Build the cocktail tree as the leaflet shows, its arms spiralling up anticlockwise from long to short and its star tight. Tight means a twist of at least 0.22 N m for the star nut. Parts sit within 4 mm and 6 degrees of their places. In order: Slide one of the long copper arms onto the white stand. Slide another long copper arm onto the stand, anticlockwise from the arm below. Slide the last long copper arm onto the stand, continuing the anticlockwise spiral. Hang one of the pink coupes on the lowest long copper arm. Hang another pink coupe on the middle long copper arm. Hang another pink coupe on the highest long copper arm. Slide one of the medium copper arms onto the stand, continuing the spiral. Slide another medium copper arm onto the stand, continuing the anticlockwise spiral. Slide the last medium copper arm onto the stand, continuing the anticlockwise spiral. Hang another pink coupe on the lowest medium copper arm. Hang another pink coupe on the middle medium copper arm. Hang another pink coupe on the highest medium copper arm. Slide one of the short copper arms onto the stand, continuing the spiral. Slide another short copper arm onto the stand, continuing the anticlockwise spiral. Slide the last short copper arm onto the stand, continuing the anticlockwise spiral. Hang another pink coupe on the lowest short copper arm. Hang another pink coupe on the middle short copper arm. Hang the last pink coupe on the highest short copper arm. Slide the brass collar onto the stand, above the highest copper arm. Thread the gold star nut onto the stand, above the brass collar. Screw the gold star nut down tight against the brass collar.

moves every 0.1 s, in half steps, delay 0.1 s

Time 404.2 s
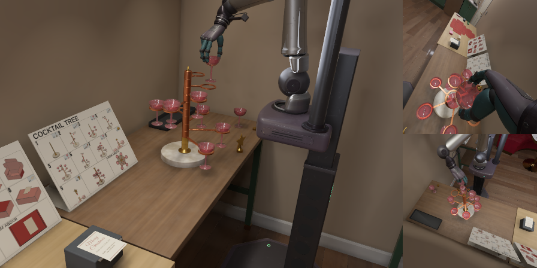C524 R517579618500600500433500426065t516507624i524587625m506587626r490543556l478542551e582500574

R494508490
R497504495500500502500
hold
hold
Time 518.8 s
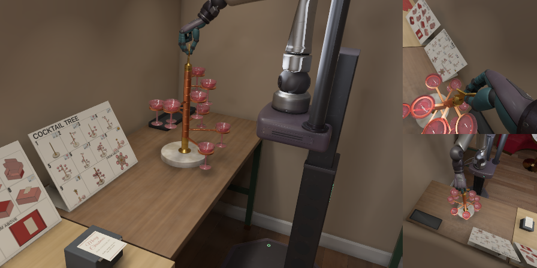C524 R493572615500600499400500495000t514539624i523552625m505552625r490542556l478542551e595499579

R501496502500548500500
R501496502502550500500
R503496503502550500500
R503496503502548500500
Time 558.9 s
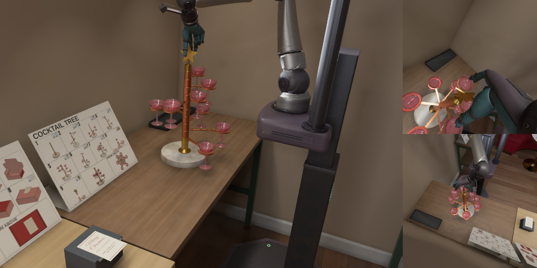C524 R494572615500600499525501597096t515488623i524603625m506606625r490541565l478539559e576505597

Rr500499501
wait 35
R504498501500498500500
R504498501500496500500
R502498500500490500500
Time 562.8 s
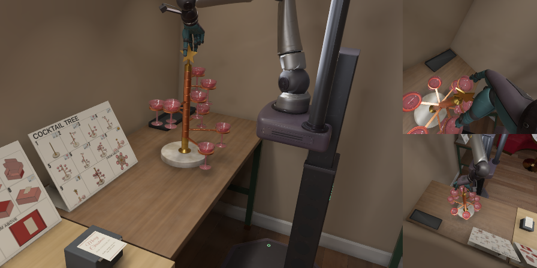C524 R494572616500600499525501597096t515488623i524605625m506606625r490540566l478539560e577505597

R502498500500484502500
R502498500500478500500
R504500501500472500500
R502500500500464500500
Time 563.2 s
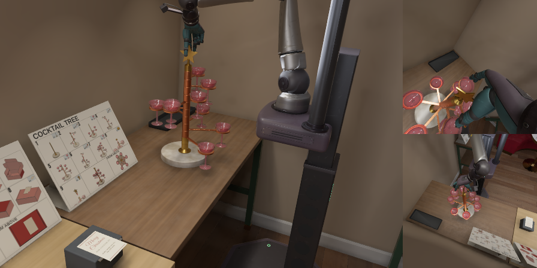C524 R494572616500600499516501599096t515488623i524605625m506606625r490540566l478539560e580504595

R502498500500458502500e540488479
R500498498500454502500
R502500499500452502500
R500500498500452500500
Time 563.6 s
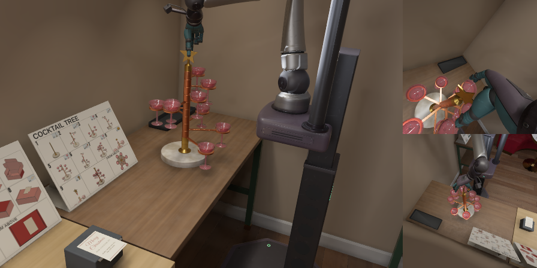C524 R494572616500600499495501600096t515488623i524605625m506606625r490540566l478539560e585502593

R500500498500452500500
R500498498500452500500
R502498500501452502500
R502498500501452502500
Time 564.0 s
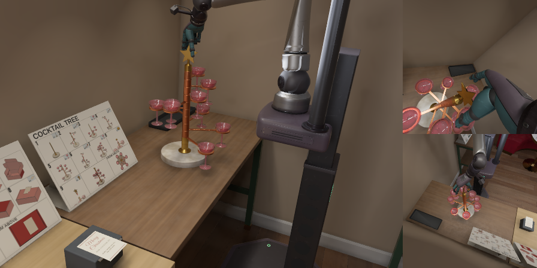C524 R493573615501600499467501594096t515488623i524605625m506606625r490540566l478539560e591500586

R502498500500452502500
R502500500500452502500
R502500500500454502500
R500498500500454502500
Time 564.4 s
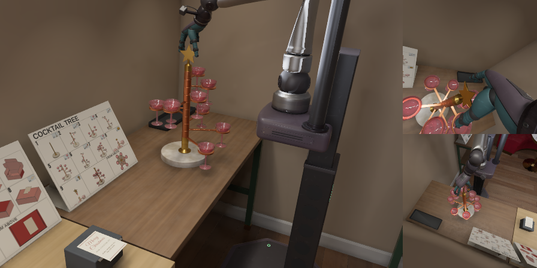C524 R493573615501600499441501581096t515488623i524605625m506606625r490540566l478539560e595499573

R500496502500452502500
R501496502500452500500
R501498502502452500500
R502498500502452500500
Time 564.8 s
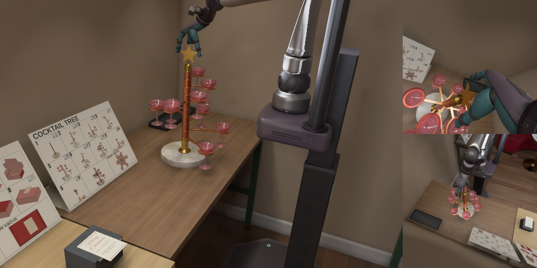C524 R493572615500600499421501562096t515488623i524605625m506606625r490540566l478539560e595499565

R502500500500452502500
R502500500500450502500
R502498500500452502500
R502498500500452500500
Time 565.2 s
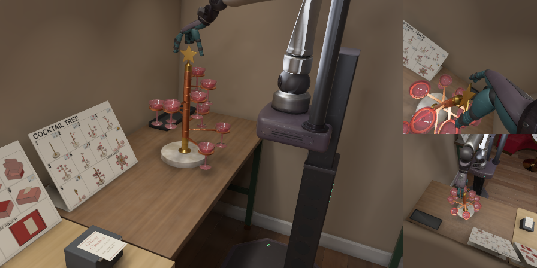C524 R493572615500600499407500537096t515488623i524605625m506606625r490540566l478539560e595499567

R502498499500452500500
R504500499500450500500
R504500501500452502500
R504500501500452502500
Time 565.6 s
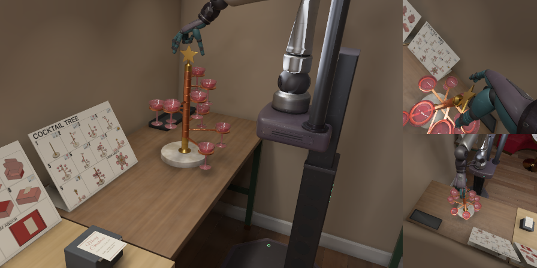C524 R493572615500600500400500510096t515488623i524605625m506606625r490540566l478539560e595499573

R502500500500452500500
R502498499500452500500
R502500499500452500500
R502500499500452500500e500514572
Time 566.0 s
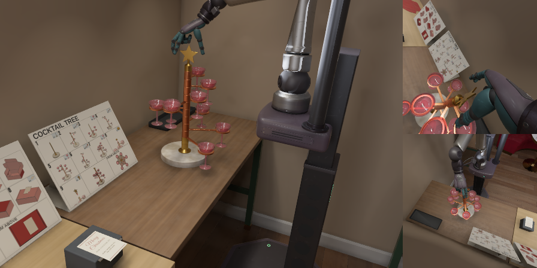C524 R493572615500600500402500478096t515488623i524605625m506606625r490540566l478539560e594500584

R504500499500452500500
R504498501498452501500
R502498500498452501500
R502500499500452500500t500506502i500498501m500499500
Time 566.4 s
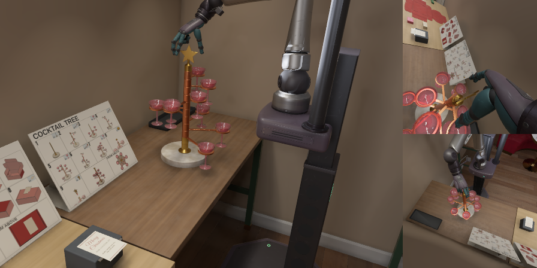C524 R493572615500600500411500455096t515488623i524605625m506606625r490540566l478539560e594502594

R502500499500452500500t500511503i500496501m500496501r500500499l500500498
R504500499500452500500t500509501i500495501m500489500r500500501l501500500
R502498499500452500500t500504500i500495500
R502498499500452500500t500508499i500489500m500489500r500500501l500500501
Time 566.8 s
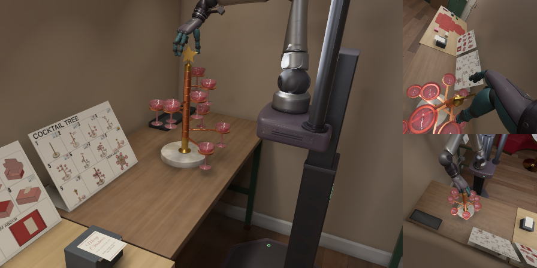C524 R493573614500600500427500431090t515497625i524601626m506602626r490540565l479539559e592506605

R503498497500452500500i500489500m500495500
R504498499500454500500t500510500i500489500m500488500
R504498499500454500500t500510500i500490500m500489500
R504498499500458500500i500498500m500496500r500500499l500500499
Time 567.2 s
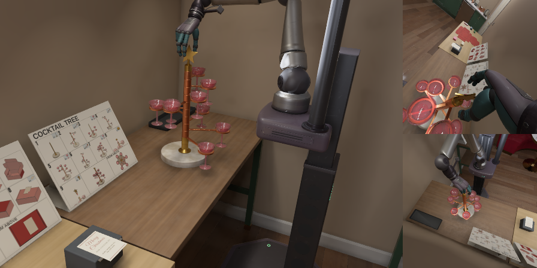C524 R493572614500600500450500414069t515505624i524588626m506590626r490540567l478539560e587511614

R502500499500462500500t500502500i500498500m500496500l501500500
R502500499500472500500t500510500i500489500m500488500
R502500499500478500500t500510500i500489500m500488500
Rt500510500i500488500m500493500
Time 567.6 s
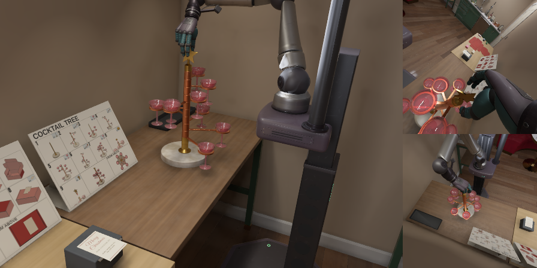C524 R493572614500600500471500404054t515512625i524582626m506580626r490540566l479539560e583515619

Rt500503500m500496500
R503498497500498500500t500503500
Rt500504499i500497499m500496499
Rt500502500i500500499m500499500
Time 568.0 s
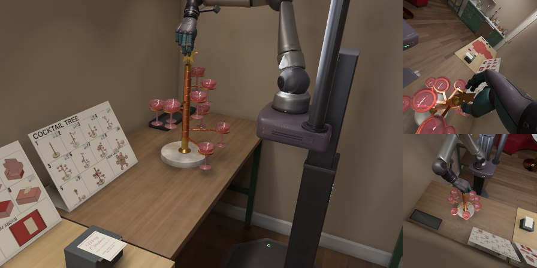C524 R493572614500600500476500403034t515521625i524570626m506571626r490540566l479539560e582516620

hold
Rt500504500i500496500m500495500
Rt500505500i500496501
Rt500505500m500494500
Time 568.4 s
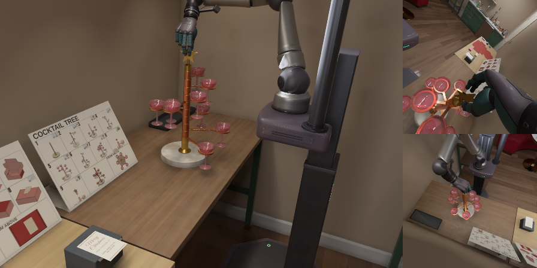C524 R494572614500600500476500403027t515525625i524567625m506567625r490540566l479539560e582516620

Rt500505500i500495500m500495500
Rt500504500i500493500m500495500
Rt500505500m500495500
Rt499505500i500494500m500495500
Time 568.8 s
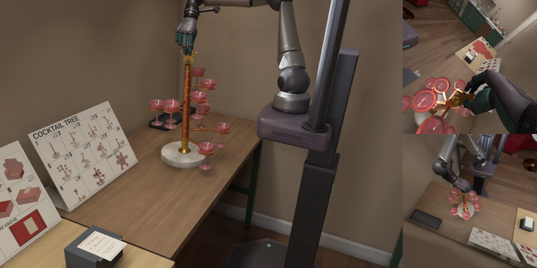C524 R494572614500600500476500403013t516532625i524560626m506560625r490540566l479539560e582516620

Rt499505500i500493500m500495500
Rt500505500i500493500m500495500
Rt500501500i500494500m500495500
Rt500502499i499497499m500499499
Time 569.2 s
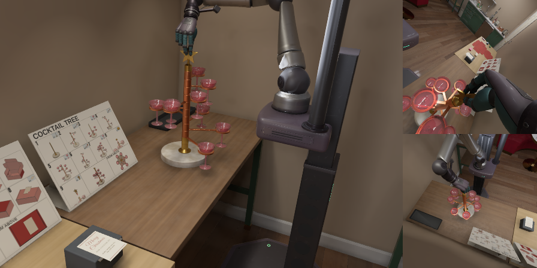C524 R494572614500600500476500403003t515536625i524553626m506554626r490540566l479539560e582516620

Rt501511496i498494497m500497497r500500499l500500499
Rt502523491i497490495m499492495r500500497l500500497
R502500499500506500500t504533485i496485493m499487493
R502498499500514500500t504531485i496485493r500500497l501500497
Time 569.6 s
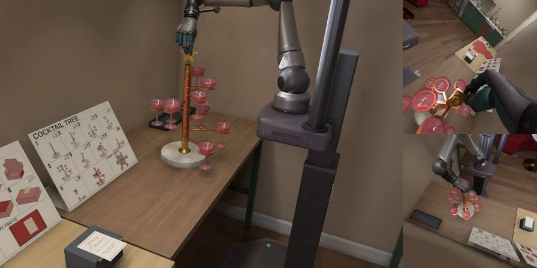C524 R494573614500600500475500403000t515538624i523552625m505552624r490540563l479539557e582516620

R500498498500524500500i497484493r500500497l501500498
R499498498500534500500i500484492l501500498
R498498500500542500500i502483492r500500497l500500498
R500498500500548500500t504529486l500500498
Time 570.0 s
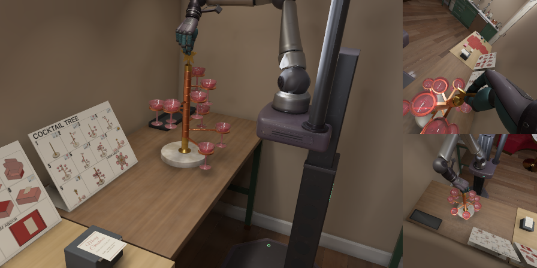C524 R494573614500600499462500408000t515539624i518552625m505551624r490540561l480539555e584514618

R500498500500548500500r500501497l500500498
R502498500500550500500
R502498500500548500500t502530486i499484493l500501498
R502498500500548500500r499501498
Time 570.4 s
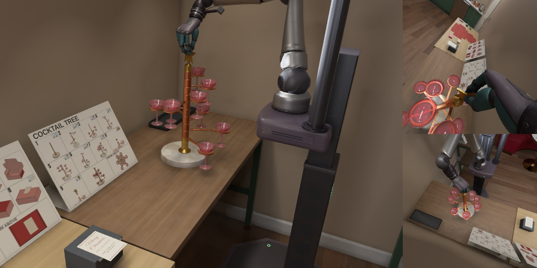C524 R493573614500600499435500424000t515539624i522551625m505552624r491541558l479540552e590508608

R502498500500546500500i498485493m500488493
R502500500502544500500t503530485i494489495r499501499l500501499
R504500501502538500500i494491496m500487492r500502499
R502500500500528500500
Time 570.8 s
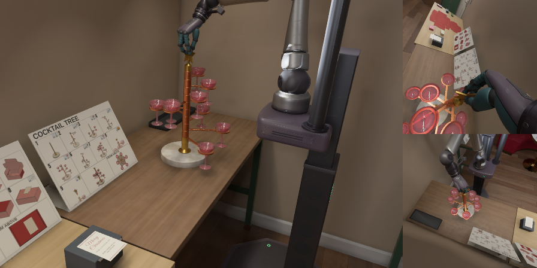C524 R493573614500600499419500441000t513538624i525549625m505553624r490542556l478541551e592505601

R501500502500516500500i496488495m500486492l500501500
hold
hold
hold
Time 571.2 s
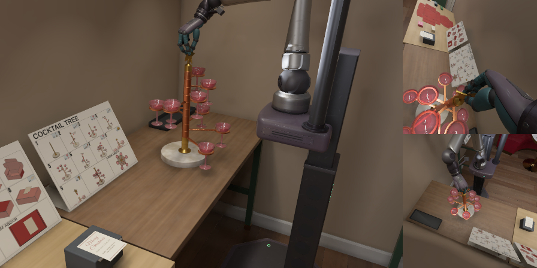C524 R493573614500600499414500449000t513538624i526549625m503553624r490543556l478542551e593503596

R501498502500506500500
R501498502500514500500
R503498503500526500500
R503498503502534500500t506530485i494489494m502485491
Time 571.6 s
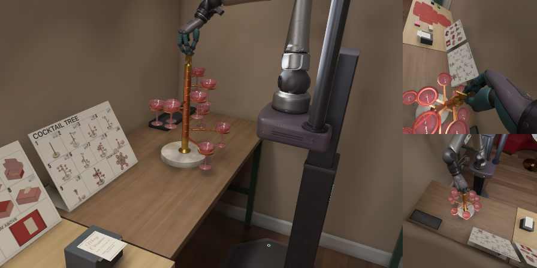C524 R493573614500600499410500456000t513538624i526549625m503553624r490543556l478542551e594502593

R503498503502542500500
R503498505502546500500
R501498504500548500500t506529486i496486493
R501498504500548500500
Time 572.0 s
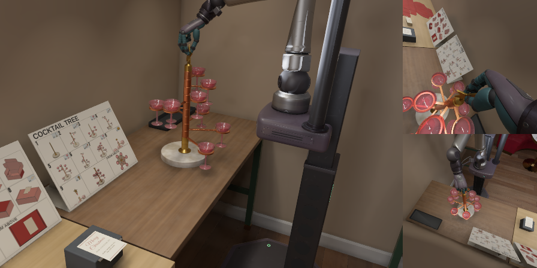C524 R493573614500600499403500476000t513539624i523551625m504553624r490543556l478542551e594500585

R503498505500548500500
R503498505502546500500
R503498505502546500500
R503498505500544500500
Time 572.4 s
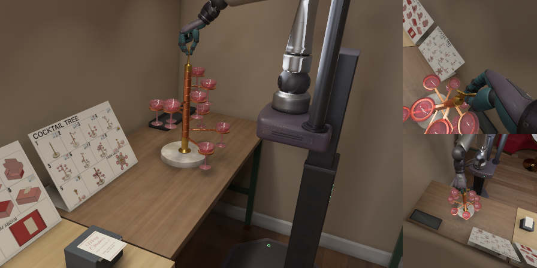C524 R493573614500600499400500507000t514539624i523551625m504553624r490543556l478542551e595499574

R503498505500536500500
R503498505500526500500
R503498505502516500500
hold
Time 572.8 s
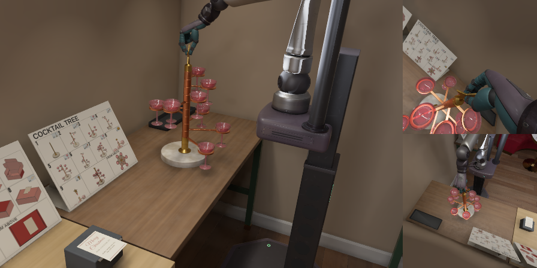C524 R493573614500600499403500523000t514539624i523551625m504553624r490543556l478542551e595499570

hold
hold
hold
R503498505500506500500
R505498505500512500500
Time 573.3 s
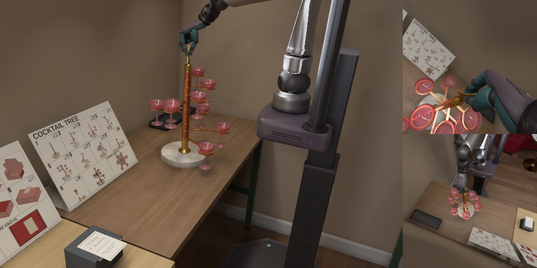C524 R493573614500600499403500526000t514539624i523551625m504553624r490543556l478542551e595499569

R505498505500522500500
R505498505500530498500m501484490
R505498505500536498500
R505498505500540498500
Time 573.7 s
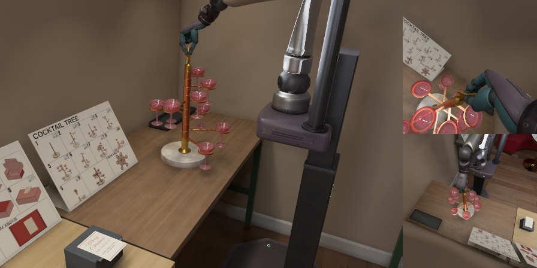C524 R493573615500600499408500538000t514539624i523551625m504553624r490543556l478542551e595499567

R505498503500542500500
R505498503500542500500
R507498504500542498500
R507498504500542498500e495500503
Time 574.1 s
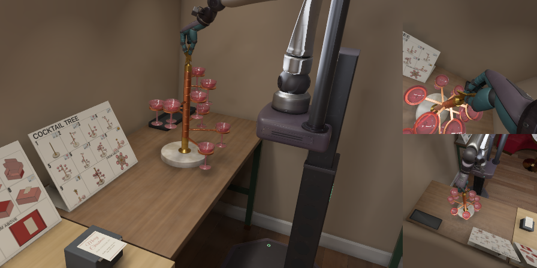C524 R493573615500600499421500561000t514539624i523551625m505553624r490543556l478542551e595499566

R507498504500542498500
R508498502500540500500
R508498502500534500500
R508498502500526500500
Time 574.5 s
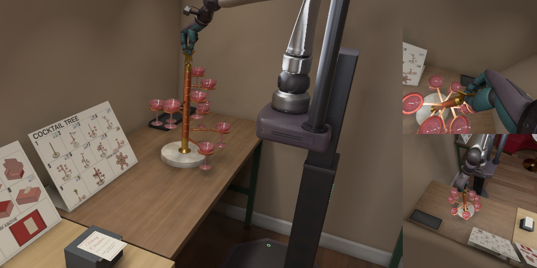C524 R493573615500600499435501576000t514539624i523551625m505553624r490543556l478542551e595499568

R508498502
hold
R508498502500502498500
hold
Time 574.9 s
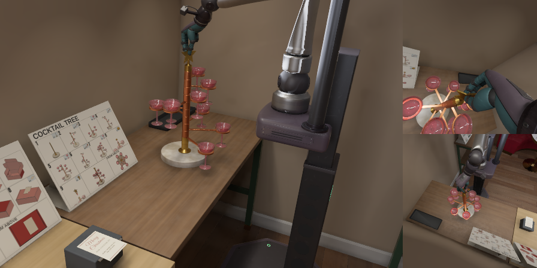C524 R493573615499600499442500582000t514539624i523551625m505553624r490543556l478542551e595499572

hold
hold
R508498502500506498500t504528487
R508498502500514498500
R508498502500524498500
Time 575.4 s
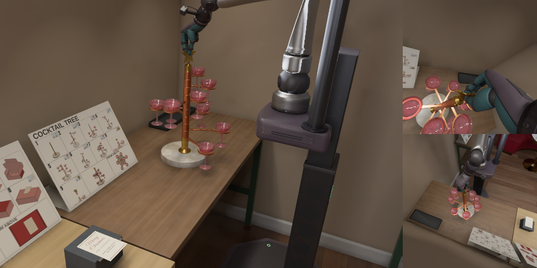C524 R493573615500600499443500582000t514539624i523551625m505553624r490543556l478542551e595499573

R508498502500532500500
R508498502500538500500
R510498502500542498500
R508498502500544498500
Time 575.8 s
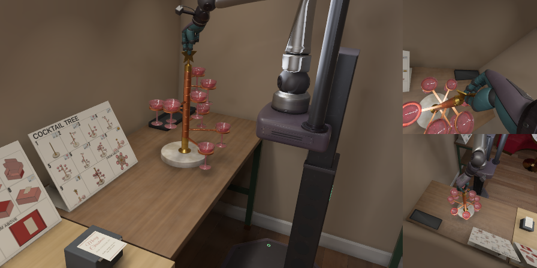C524 R493573615499600499459500591000t514539624i523551625m505553624r490543556l478542551e593500583

R508498502500546498500i497486494m500483489
R510498502500546498500
R510498502500546498500e459514547
R508498500500544498500
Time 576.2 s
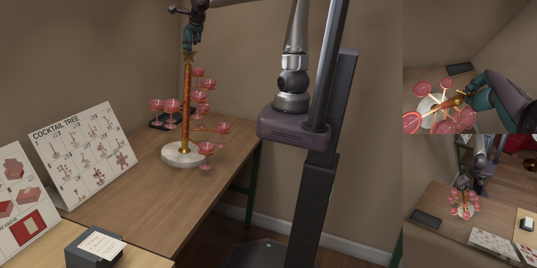C524 R493573615499600499484501599000t515539624i526550625m505553624r490543556l478542551e587502590

R506498500500542498500
R506498500500534498500
R506498500500526498500
hold
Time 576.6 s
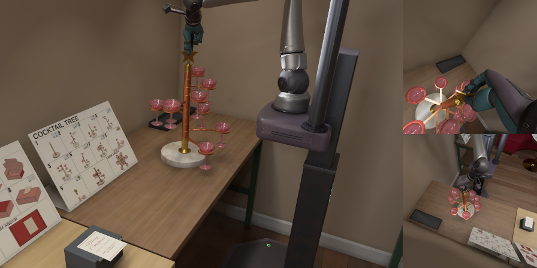C524 R493573616500600500505500600000t514538624i526550625m505553624r490543556l478542551e582503594

hold
hold
hold
R506498500498506500500t505529486i493487493
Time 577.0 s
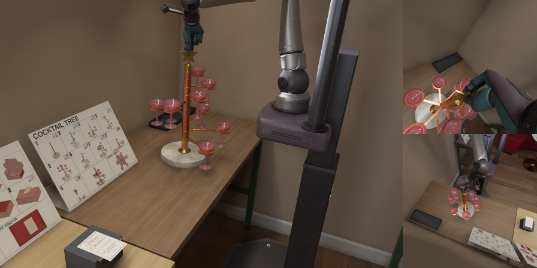C524 R493573616500600500511500599000t514538624i526550625m505553624r490543556l478542551e580504595

R506498500498512500500
R506498500500522500500
R508498500500528498500
R509498498500534498500
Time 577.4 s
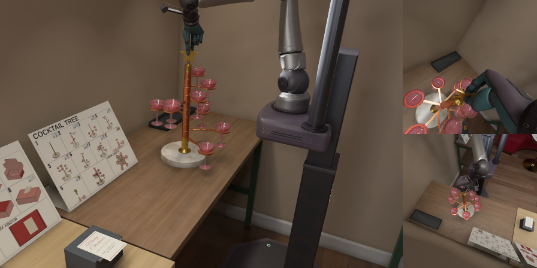C524 R493573616499600499517501599000t515538624i521551625m505552623r490543556l478542551e579504596

R509498498500536498500
R509498498500538498500e462516519
R507498498499538498500t504529487i499486494e462518521
R506498500499538498500e464518520
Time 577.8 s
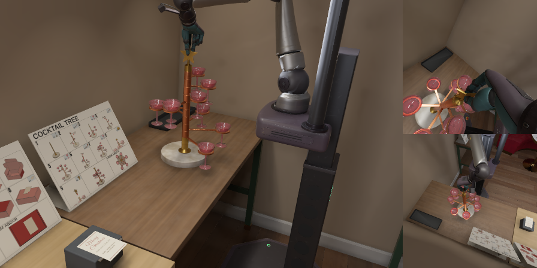C524 R493573616499600500536500593000t515538624i521551625m505552623r490543556l478542551e573506598

R508498500499536498500
R506498500500530498500
R506498500500522500500t503529486
R507498498500514500500e489502495
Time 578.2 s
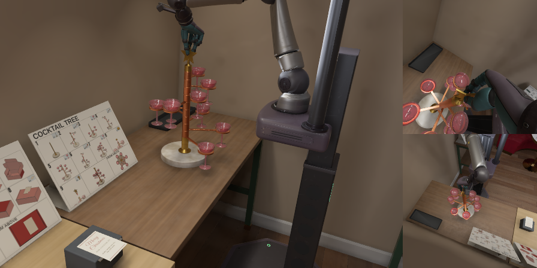C524 R493573616500600499556501583000t515538624i523551625m505552623r490543556l478542551e567509600

hold
hold
hold
hold
